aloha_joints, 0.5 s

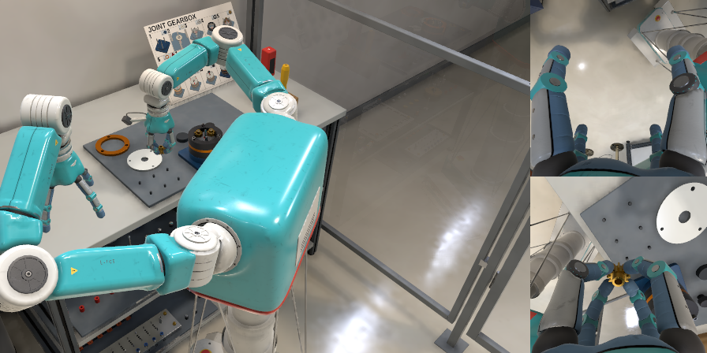R joints 91 63 -73 123 -78 87 0, 372 -193 1011, 0 0 -100, -20 -98 0, 20, tips 0 -17 123, 17 0 122, 0 17 123, -17 0 122. L joints 97 76 -46 115 -54 115 -16, 322 270 1204, 0 0 -100, 0 -100 0, 126, tips 0 73 123, 73 0 123, 0 -73 123, -73 0 123. Torso joints 431. Base. Camera -266 888 1947, 21 -74 -64, -94 -33 6
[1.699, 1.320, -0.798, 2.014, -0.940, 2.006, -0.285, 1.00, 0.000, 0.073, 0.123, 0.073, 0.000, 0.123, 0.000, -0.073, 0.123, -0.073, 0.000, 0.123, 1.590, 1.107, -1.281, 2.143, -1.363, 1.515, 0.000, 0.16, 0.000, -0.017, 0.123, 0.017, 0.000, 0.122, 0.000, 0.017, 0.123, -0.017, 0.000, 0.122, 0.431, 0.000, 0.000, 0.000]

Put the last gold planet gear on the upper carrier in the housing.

[1.698, 1.321, -0.798, 2.014, -0.941, 2.006, -0.285, 1.00, 0.000, 0.073, 0.123, 0.073, 0.000, 0.123, 0.000, -0.073, 0.123, -0.073, 0.000, 0.123, 1.446, 1.564, -1.213, 2.346, -1.317, 1.486, -0.300, 0.05, 0.000, -0.009, 0.119, 0.005, 0.000, 0.116, 0.000, 0.004, 0.116, -0.005, 0.000, 0.117, 0.431, 0.000, 0.000, 0.000]
